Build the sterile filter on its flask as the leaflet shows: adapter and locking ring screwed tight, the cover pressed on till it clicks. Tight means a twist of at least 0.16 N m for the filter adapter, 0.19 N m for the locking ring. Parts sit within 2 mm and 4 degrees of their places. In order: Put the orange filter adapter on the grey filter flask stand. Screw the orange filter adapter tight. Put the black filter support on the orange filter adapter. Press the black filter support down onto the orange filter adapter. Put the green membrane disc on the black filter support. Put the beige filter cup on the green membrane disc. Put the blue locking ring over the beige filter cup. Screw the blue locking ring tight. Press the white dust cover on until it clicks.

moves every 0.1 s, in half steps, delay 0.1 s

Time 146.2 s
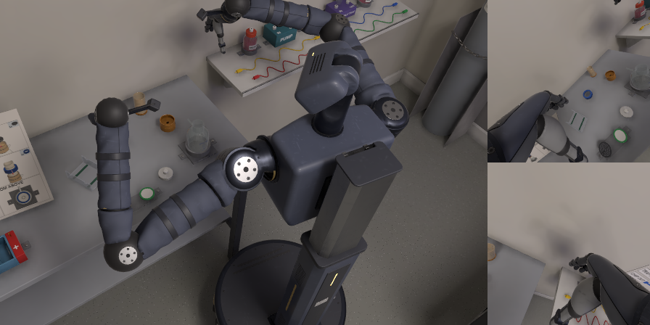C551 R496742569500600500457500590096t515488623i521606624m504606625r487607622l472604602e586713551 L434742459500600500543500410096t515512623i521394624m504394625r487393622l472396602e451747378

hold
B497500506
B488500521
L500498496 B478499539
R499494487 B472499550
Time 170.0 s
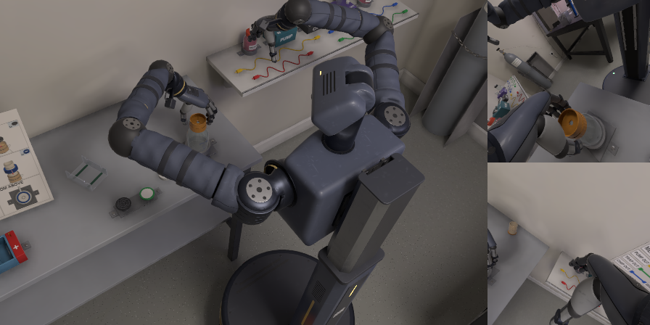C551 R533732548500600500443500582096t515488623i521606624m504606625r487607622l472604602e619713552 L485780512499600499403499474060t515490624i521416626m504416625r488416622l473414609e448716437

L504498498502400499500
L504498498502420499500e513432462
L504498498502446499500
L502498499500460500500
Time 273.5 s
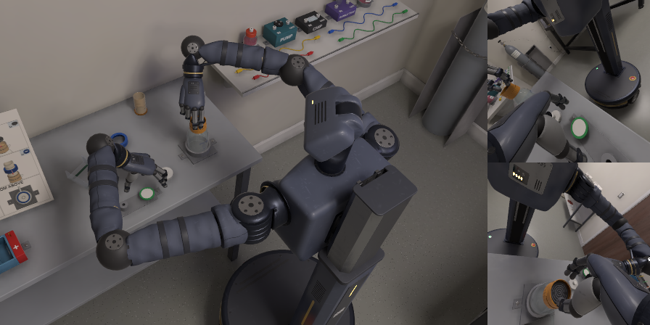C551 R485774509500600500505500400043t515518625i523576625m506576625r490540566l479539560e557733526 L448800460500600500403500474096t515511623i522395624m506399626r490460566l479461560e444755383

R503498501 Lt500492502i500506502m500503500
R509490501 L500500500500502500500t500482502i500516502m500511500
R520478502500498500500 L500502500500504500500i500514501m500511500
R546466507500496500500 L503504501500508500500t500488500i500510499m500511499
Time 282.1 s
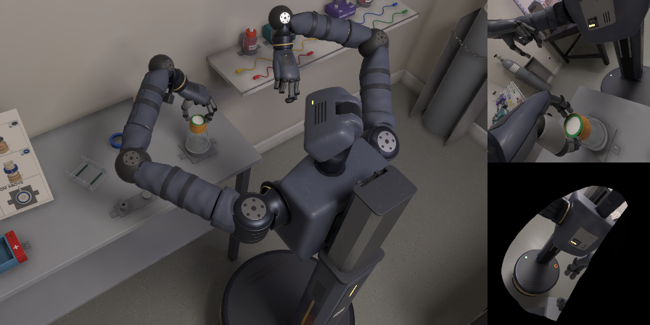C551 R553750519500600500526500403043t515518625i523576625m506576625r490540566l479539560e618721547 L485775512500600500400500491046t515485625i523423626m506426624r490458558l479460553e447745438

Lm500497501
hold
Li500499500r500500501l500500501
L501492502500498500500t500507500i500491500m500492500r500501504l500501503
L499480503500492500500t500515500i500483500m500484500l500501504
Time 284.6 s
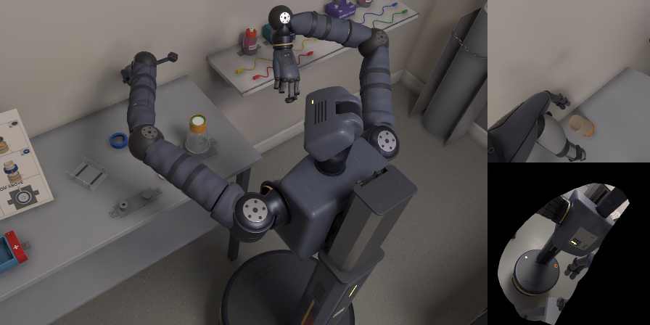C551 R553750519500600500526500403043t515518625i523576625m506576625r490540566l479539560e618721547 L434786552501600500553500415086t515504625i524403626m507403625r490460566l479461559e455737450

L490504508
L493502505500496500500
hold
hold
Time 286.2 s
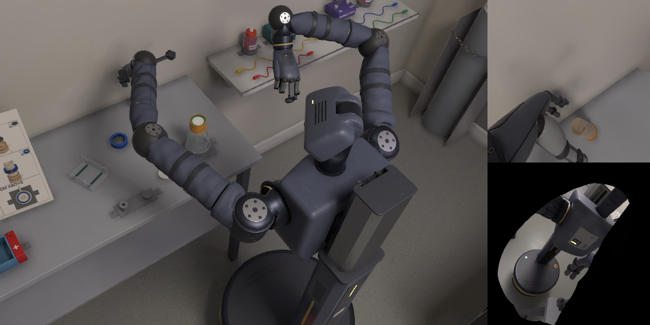C551 R553750519500600500526500403043t515518625i523576625m506576625r490540566l479539560e618721547 L432787554500600500558500418096t515511623i521398625m504394625r487406624l472413609e457738454

Ll500493496
hold
hold
Ll500499500
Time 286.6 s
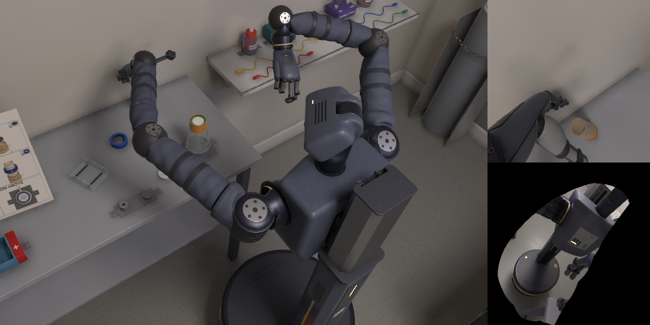C551 R553750519500600500526500403043t515518625i523576625m506576625r490540566l479539560e618721547 L432787554500600500558500418096t515512623i521398626m504394625r488394622l472396602e457738454

hold
hold
hold
hold
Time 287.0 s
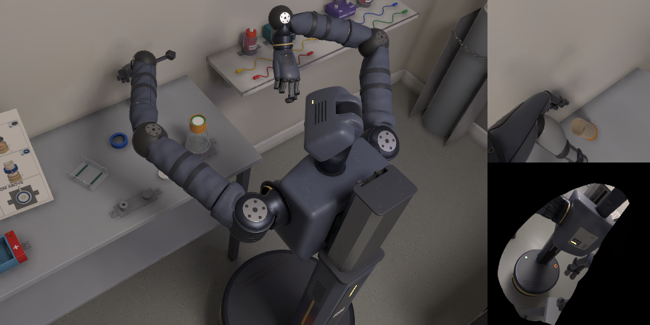C551 R553750519500600500526500403043t515518625i523576625m506576625r490540566l479539560e618721547 L432787554500600500558500418096t515512623i521398626m504394625r488393622l472397603e457738454

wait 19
L500502500t500498501i500498500m500501500r500501500l500501501
L500512500t500485502i500507500m500509500r500509500l500507504
L499524503t500483502i500510500m500512500r500512500l500509505
L499536503i500512500m500512500r500511500
L500544500t500491499i500510499m500512500r500511500l501510503e499512503
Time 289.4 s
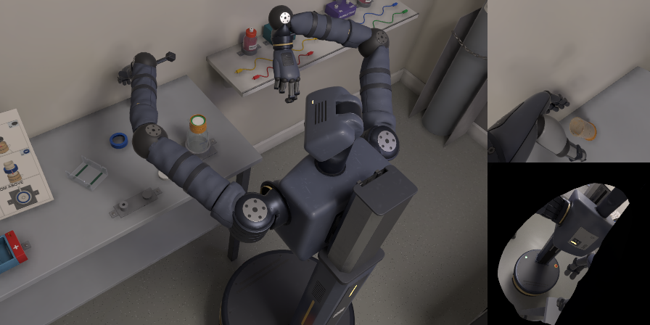C551 R553750519500600500526500403043t515518625i523576625m506576625r490540566l479539560e618721547 L432789554500600500558500418083t515501625i521405626m504402625r488401622l472402606e457740454

L500540500t500491499i500511500m500512500r500511500l501512502
L500530500t500488500i500512500m500512500r500511500l500512501
L500520500t500487500i500513500m500512500r500511500
L500512500t500489500i500512500m500512500r500512500l499508499
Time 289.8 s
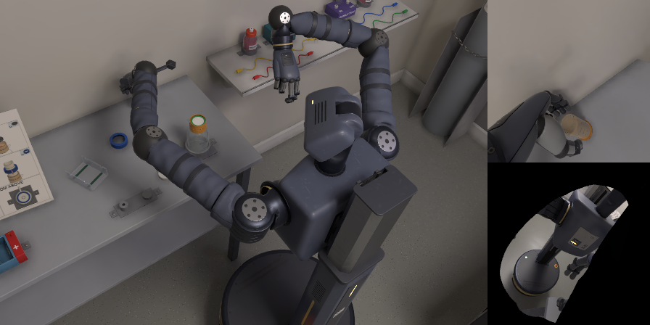C551 R553750519500600500526500403043t515518625i523576625m506576625r490540566l479539560e618721547 L432798554500600500558500418057t515489624i521418625m504416625r488415622l473418610e457742454

Lt500491500i500512500m500512500r500512500l500510500
Lt500491500i500505500m500511500r500512500l500510500
Lt500503500i500499500m500505500r500506500l500505500
Lt500496499i500503499m500500499r500506500l500504500
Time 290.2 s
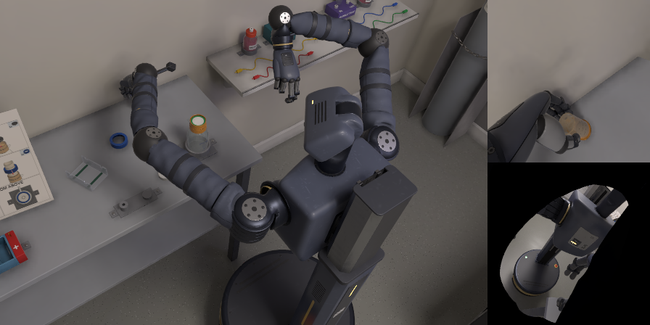C551 R553750519500600500526500403043t515518625i523576625m506576625r490540566l479539560e618721547 L432799554500600500558500418036t515480625i521429626m504429626r488429622l472429610e457743455

Lt501489497i500507498m500501498
Lt501486497i500508498
hold
Li499509499m501504500r500501500l500501500
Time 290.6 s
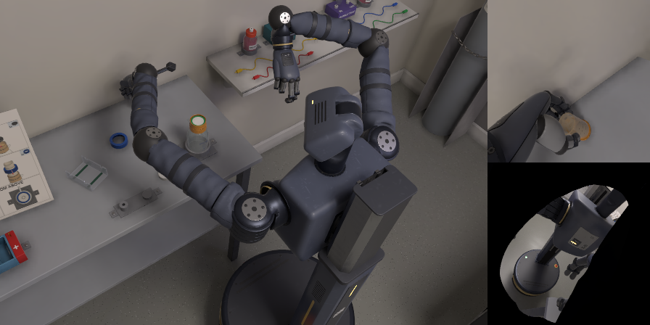C551 R553750519500600500526500403043t515518625i523576625m506576625r490540566l479539560e618721547 L432799554501600500558500418035t515479624i522429625m504429625r488435622l472433610e457743455

Lt500489498m501505499
hold
hold
L499492498
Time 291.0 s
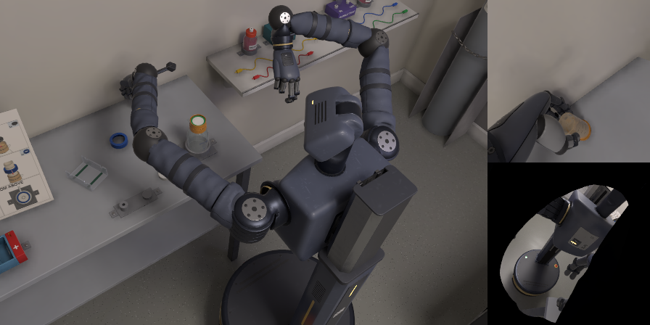C551 R553750519500600500526500403043t515518625i523576625m506576625r490540566l479539560e618721547 L432799555500600500558500418034t515479624i521430626m504429625r488435622l472434610e457743455

L501484497
L511468491
L525456481t501487498i499509498m500504499
L545440467
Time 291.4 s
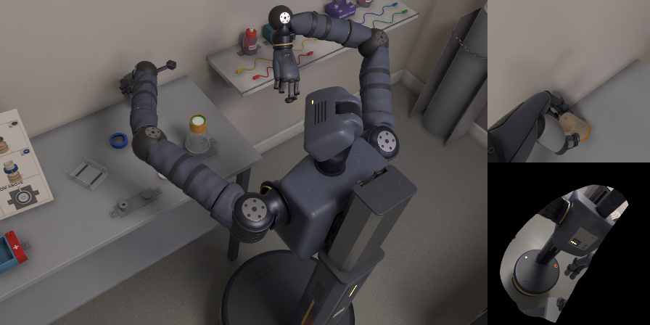C551 R553750519500600500526500403043t515518625i523576625m506576625r490540566l479539560e618721547 L433796554501600500558500418034t515479624i521430626m504429625r488436622l472434610e456741453

L560428452
L572422443t501485497i500510498m500505499e485440443
L578422438t501484496i500511497e491440445
L582426436t501483496e497446450
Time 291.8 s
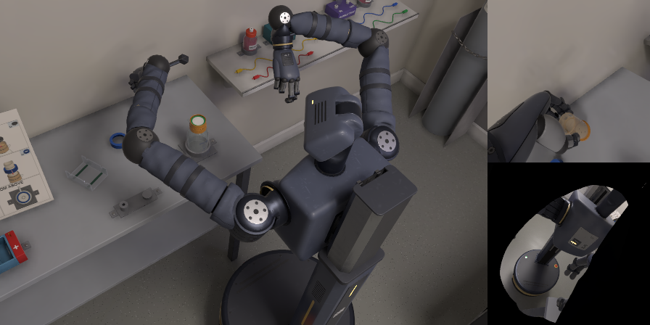C551 R553750519500600500526500403043t515518625i523576625m506576625r490540566l479539560e618721547 L445781544500600501558501418034t515479624i521430626m504429625r488436622l472434610e452731443

L582428436
L581430434
L583432434
L582440436e510456468
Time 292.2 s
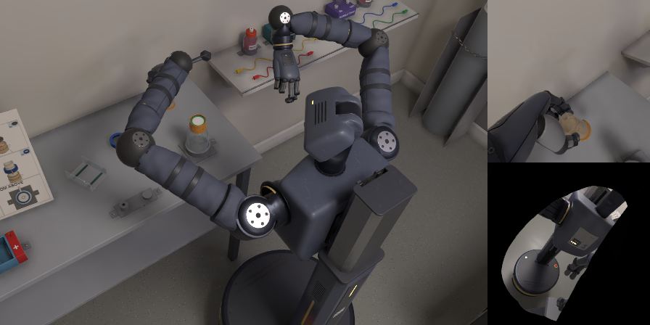C551 R553750519500600500526500403043t515518625i523576625m506576625r490540566l479539560e618721547 L463766530500600501558501418034t515478624i522430626m504429626r488436622l472434610e452720432

L577450440
L567464447
L557480455
L543500467
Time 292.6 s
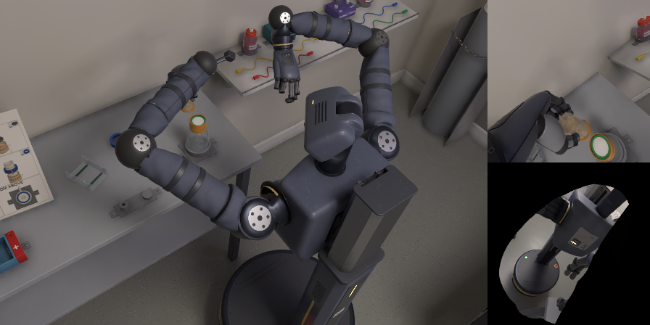C551 R553750519500600500526500403043t515518625i523576625m506576625r490540566l479539560e618721547 L479755517500600501558501418034t515478624i522430626m504429626r488436622l472434610e454713425

L528514480
L515520489
L505518496
L502512499
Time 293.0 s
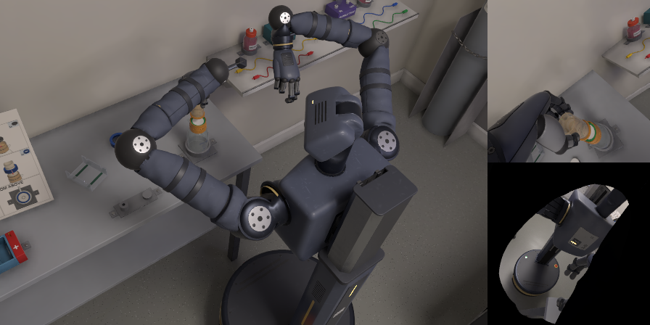C551 R553750519500600500526500403043t515518625i523576625m506576625r490540566l479539560e618721547 L486756512500600500558500418034t515478624i522430626m504429626r488436622l472434610e454712424

L500506500
hold
hold
L500500500
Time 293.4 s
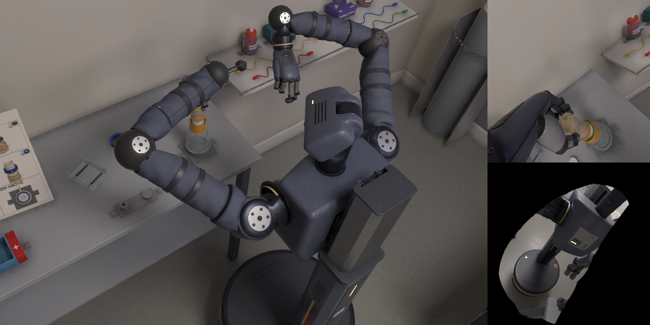C551 R553750519500600500526500403043t515518625i523576625m506576625r490540566l479539560e618721547 L486758512500600500558500418034t515478624i522430626m504429626r488436622l472434610e454713425

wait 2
L500504500
L501508502e503496501
L501514502
L503516503
L503516501t502484496m501506498
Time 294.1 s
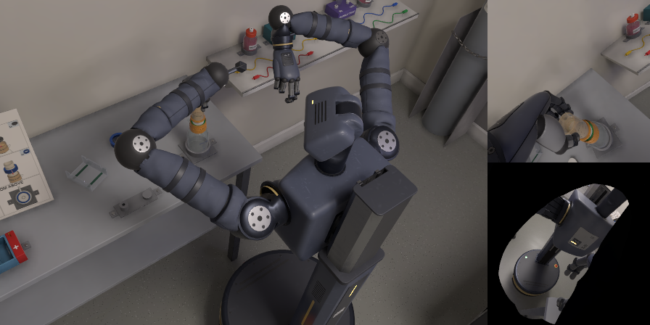C551 R553750519500600500526500403043t515518625i523576625m506576625r490540566l479539560e618721547 L486760513500600500558500418034t515478624i522430626m504429626r488436622l472434610e454712425

L500514500
L500510500
L500506500
L500504500
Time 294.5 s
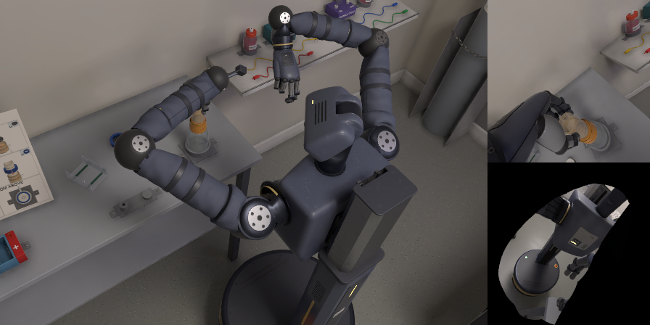C551 R553750519500600500526500403043t515518625i523576625m506576625r490540566l479539560e618721547 L486763513501600500558500418034t515478624i522430626m504429625r488436622l472434610e453714426

hold
hold
hold
L500502500t501492499i499506499m500503499
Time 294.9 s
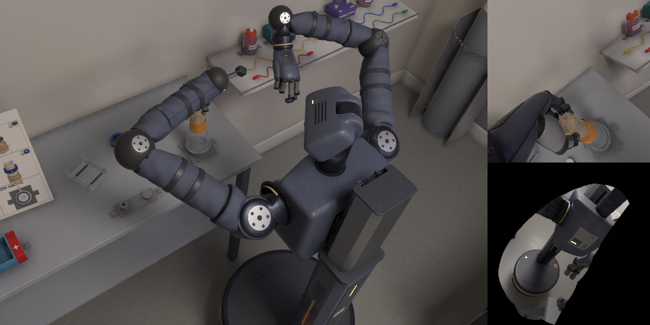C551 R553750519500600500526500403043t515518625i523576625m506576625r490540566l479539560e618721547 L486764513500600500558500418034t515478624i522430626m504429625r488436622l472434610e453714426

Lt499500500i500501500m500501500
L502500499t500501500i500498500m500498500r500498500l500498500
L502496499t500502500i500497500m500497500r500497500l500497500
L500482500t500503500i500496500m500496500r500495500l500495500
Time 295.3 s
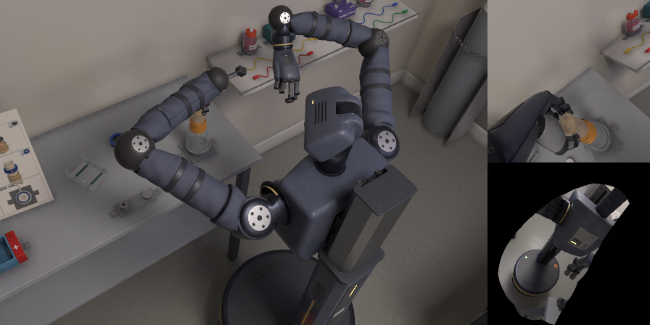C551 R553750519500600500526500403043t515518625i523576625m506576625r490540566l479539560e618721547 L486764513501600500558500418037t515481624i522428626m504428626r488435622l472433610e453714426

L498466501t500507500i500491500m500492500r500488500l500488500
L487448499501498502500t500514500i500484500m500485500r500478500l499478499
L468442500501496502500t500521500i500478500m500479500r500479501l499475497
L431466505500494500500t500524499i500476499m500475500r500477500l500477493e495500476
